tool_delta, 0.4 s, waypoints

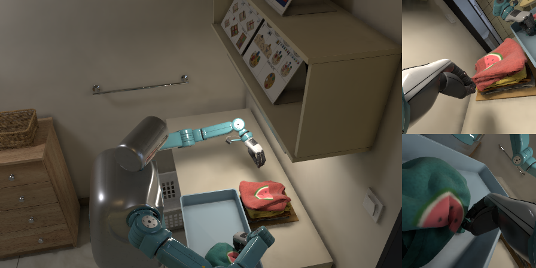R 128 1348 956, -1 100 0, -56 -1 83, 0, tips 16 41 123, 21 57 125, 5 55 124. L 250 1227 1373, 22 94 -27, -60 35 72, 0, tips 15 -44 123, 22 -51 125, 4 -49 124. Base. Camera 1378, -2 60 80, 100 3 0

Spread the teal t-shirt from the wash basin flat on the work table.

R498510438491499509499t501513495i499489496m499498499 L505504481507499499509t500510501i500492500m500490501
